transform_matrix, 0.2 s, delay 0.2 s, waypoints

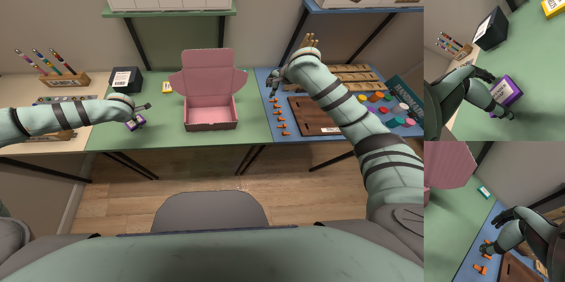R 577 -270 111, 0 0 -100, 100 -8 0, 49, tips 12 8 104, 18 70 105, 4 70 105. L 508 322 23, 0 0 -100, -74 -67 0, 77, tips 13 6 105, 18 -84 105, 3 -84 105. Base. Camera 130 -3 544, 45 -3 -89, -4 -100 1
right matrix: 0.078 0.997 -0.004 0.577 0.997 -0.078 -0.001 -0.270 -0.001 -0.004 -1.000 0.111; gripper: 0.049; thumb: 0.012 0.008 0.104; index: 0.018 0.070 0.105; middle: 0.004 0.070 0.105
left matrix: 0.668 -0.744 -0.002 0.508 -0.744 -0.668 0.003 0.322 -0.003 -0.001 -1.000 0.023; gripper: 0.077; thumb: 0.013 0.006 0.105; index: 0.018 -0.084 0.105; middle: 0.003 -0.084 0.105
base: 0.000 0.000 0.000

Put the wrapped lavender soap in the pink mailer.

right matrix: 0.078 0.997 -0.004 0.577 0.997 -0.078 -0.001 -0.269 -0.001 -0.004 -1.000 0.110; thumb: 0.012 0.009 0.104
left matrix: 0.674 -0.739 0.002 0.508 -0.739 -0.674 0.002 0.322 0.000 -0.003 -1.000 0.013; gripper: 0.078; thumb: 0.013 0.005 0.105
base: 0.001 0.000 0.000
